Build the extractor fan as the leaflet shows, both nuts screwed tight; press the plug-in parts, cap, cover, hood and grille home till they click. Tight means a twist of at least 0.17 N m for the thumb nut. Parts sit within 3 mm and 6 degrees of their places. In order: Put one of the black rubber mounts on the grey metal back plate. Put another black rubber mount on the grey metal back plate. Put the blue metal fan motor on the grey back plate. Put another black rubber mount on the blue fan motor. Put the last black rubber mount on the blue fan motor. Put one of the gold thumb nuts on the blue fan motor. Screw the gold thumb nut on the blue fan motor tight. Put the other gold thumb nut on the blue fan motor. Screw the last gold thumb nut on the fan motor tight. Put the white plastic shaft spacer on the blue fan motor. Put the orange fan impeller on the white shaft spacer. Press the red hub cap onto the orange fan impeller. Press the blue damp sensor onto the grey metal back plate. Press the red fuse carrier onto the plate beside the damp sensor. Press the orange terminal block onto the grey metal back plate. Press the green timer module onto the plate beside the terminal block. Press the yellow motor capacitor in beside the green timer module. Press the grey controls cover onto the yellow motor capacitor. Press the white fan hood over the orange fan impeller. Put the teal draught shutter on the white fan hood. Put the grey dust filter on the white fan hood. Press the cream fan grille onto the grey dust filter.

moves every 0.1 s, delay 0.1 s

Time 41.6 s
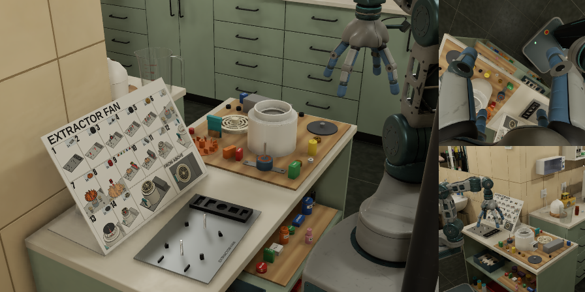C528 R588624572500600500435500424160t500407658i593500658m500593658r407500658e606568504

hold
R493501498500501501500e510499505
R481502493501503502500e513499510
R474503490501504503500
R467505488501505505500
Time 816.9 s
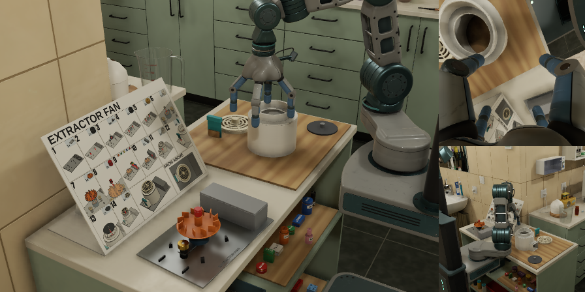C528 R528650587500600500476500403137t500422657i578500657m500578657r422500658e597570597

R510501530500485500500
R511501532500484500500
R511501532501484500500
R511501531501484500500
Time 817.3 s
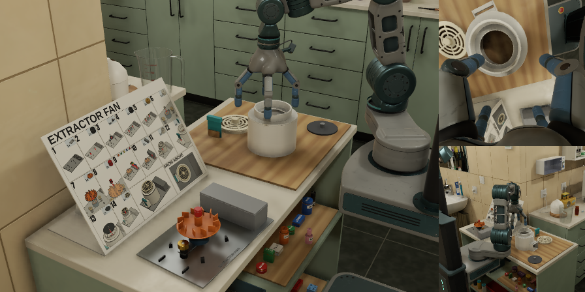C528 R532650600500600500499500400137t500422657i578500657m500578657r422500658e602569599

R511501531500484500500
R511501532500484500500
R510501529501485500500
R505501518501490500500
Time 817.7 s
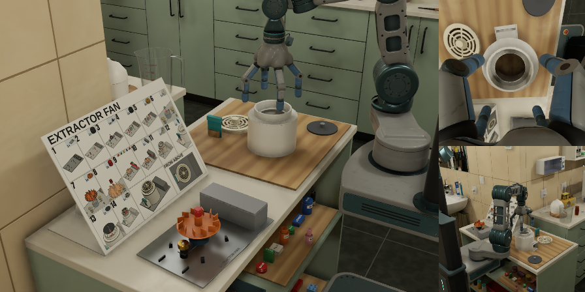C528 R537651614499600499523499403137t500422657i578500657m500578657r422500658e606569601

R502500506
hold
hold
hold
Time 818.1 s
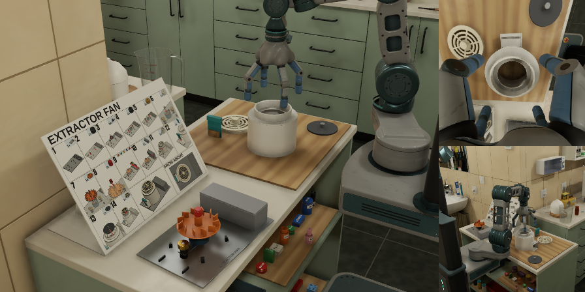C528 R538651617499600500529500404137t500422657i578500657m500578657r422500658e607569602

hold
R500506500t500505500i495500500m500496500r504500500
R500511500
R500513500t500501500i499500500m500498500r501500500
R500513500t500505501i492500501m500492501r507500501
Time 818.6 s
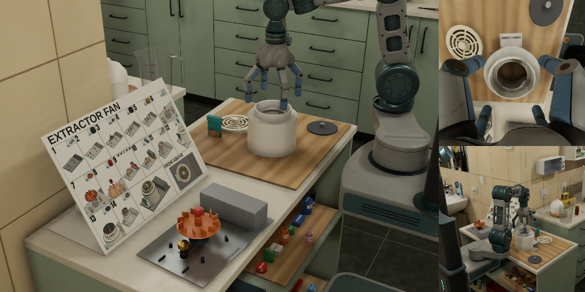C528 R538653617500600500529500404131t500425657i575500657m500576657r424500658e606569602

R500513500t500501500i499500500m500499500r502500500
R500512500
R500507500m500502500
Rm500501500
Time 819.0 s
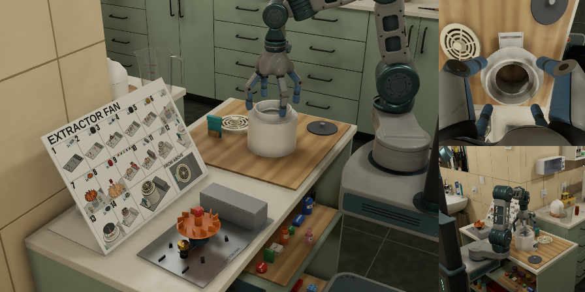C528 R538659617500600500529500404126t500427658i572500658m500573658r427500658e605570602

hold
hold
R500501500
R500502500e500504501
R500503500
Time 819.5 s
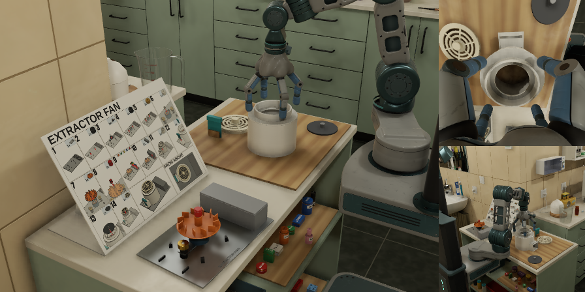C528 R538659617500600500529500404128t500427657i573500657m500574658r427500658e604570602

R501502499
R499503499500500500500
R499503500
R500503500
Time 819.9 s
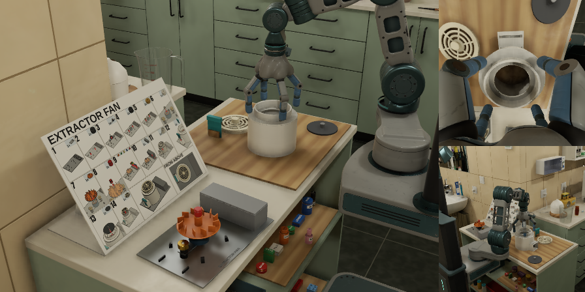C528 R538661617500600500529500404128t500427657i573500657m500574658r427500658e604571603

R501503500
R500503499
R500503499
R500503500
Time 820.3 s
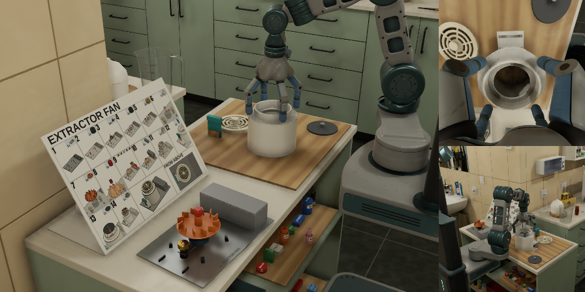C528 R538662616500600500529500404128t500427657i573500657m500574658r427500658e604571603

hold
hold
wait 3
R500501500
R500502500
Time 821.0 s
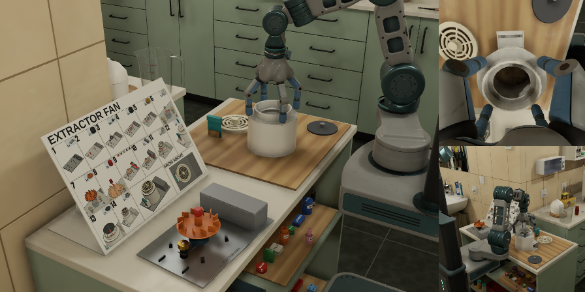C528 R538663617500600500529500404128t500427657i573500657m500574658r427500658e604571603

R500503500
hold
R499501500
hold
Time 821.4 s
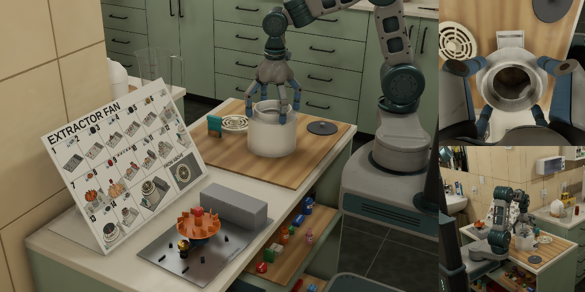C528 R538664617500600500529500404128t500427657i573500657m500574658r427500658e603571603

hold
R500500500
hold
Rt500505500i495500500m500495500r504500500
hold
Rt500505500i495500500m500495500r504500500
Rt500505500i495500500m500495500r504500500
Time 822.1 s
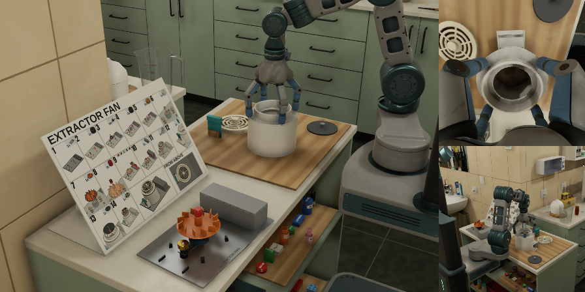C528 R538664617500600500529500404121t500430657i570500657m500570658r429500658e603571603

Rt500505500i495500500m500495500r504500500
Rt500505500i495500500m500495500r504500500
Rt500505500i495500500m500495500r505500500
Rt500500501i499500500m500495500r505500500
Rt500499500m500499500r505500500
Rr505500500
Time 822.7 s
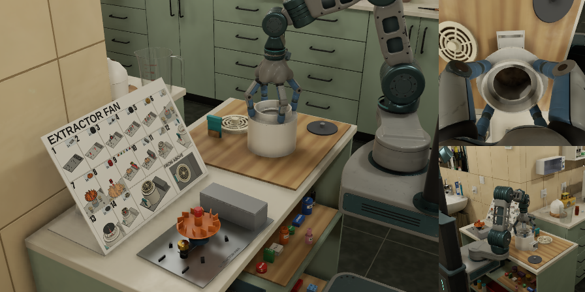C528 R538664617500600500529500404110t500435658i565500657m500564657r437500658e603571603

Rt500503500i495500500m500495500r504500500
Rt500509500i485500500m500486500r513500500
Rt500515499i476500498m500477498r522500498
Rt500516499i475500498m500475497r524500497
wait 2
R500498500
R500496500
R500494500
R500494500
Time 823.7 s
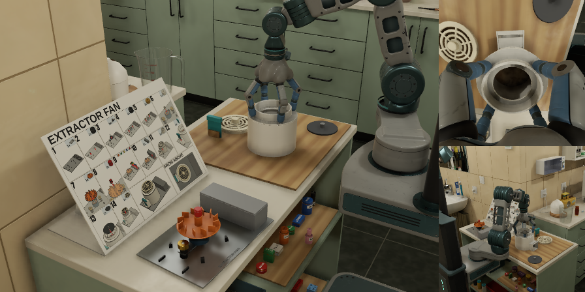C528 R537663617500600500529500404106t500437657i563500658m500562658r439500658e603571603

R500492500
R500488500
R501486500
R500486500
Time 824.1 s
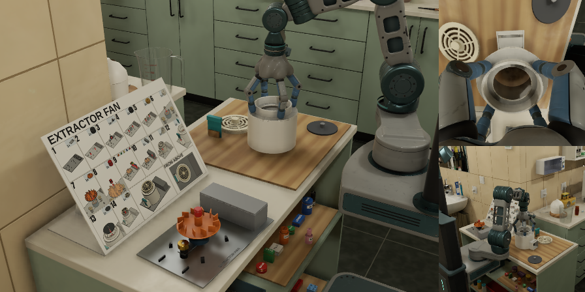C528 R538660617500600500529500404106t500437657i563500658m500562658r439500658e604571603

R500486499
R500488499
R500492500
hold
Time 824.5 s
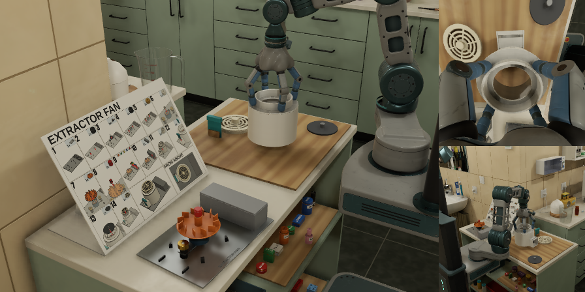C528 R538654616500600500529500404106t500437657i563500658m500562658r439500658e606570602

hold
hold
hold
R499491495500505500500
R498483491500511500500
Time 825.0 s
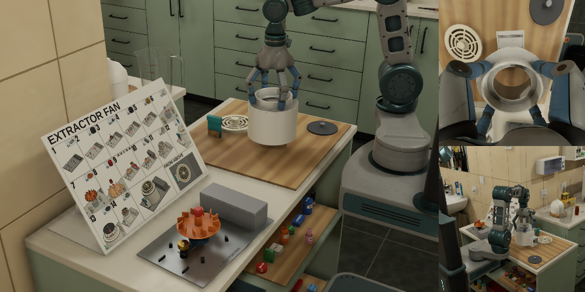C528 R538654617500600500529500404106t500437657i563500658m500562658r439500658e606570602

R498479489500513500500
R498480489500513499500
R498479488500512499500
R497481488500513500500
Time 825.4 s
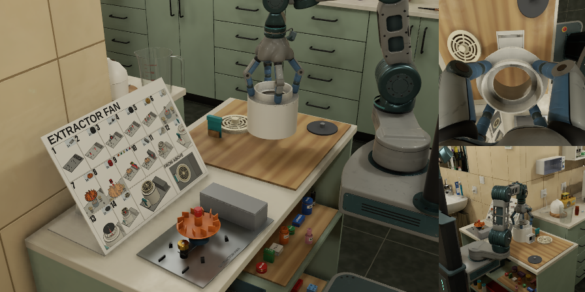C528 R537646612500600500512500401106t500437657i563500658m500562658r439500658e607569601

R495486485500514500500
R493492483500515500500
R491495481500515500500
R492495481500515500500
